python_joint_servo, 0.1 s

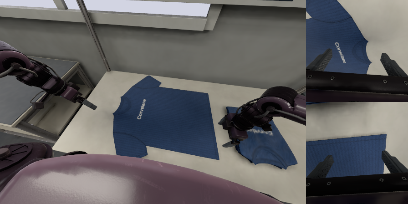R joints 116 71 -129 123 -74 -1 49, 371 -310 122, 0 0 -100, -100 0 0, 110. L joints 52 108 -49 122 -74 25 96, 348 393 233, 13 -30 -94, 30 92 -25, 110. Torso joints 750. Base. Head 11 54. Camera 125 15 651, 58 11 -81, 19 -98 0
right.servo_j([2.025, 1.246, -2.255, 2.146, -1.285, -0.017, 0.847])
right.gripper.move(0.110)
left.servo_j([0.904, 1.879, -0.850, 2.123, -1.286, 0.440, 1.678])
left.gripper.move(0.110)
torso.move(0.750)
base.move(0.000, 0.000, 0.000)
head.move(0.191, 0.942)

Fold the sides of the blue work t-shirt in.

right.servo_j([2.025, 1.246, -2.255, 2.146, -1.284, -0.018, 0.847])
left.servo_j([1.078, 1.788, -1.063, 2.131, -1.289, 0.370, 1.557])
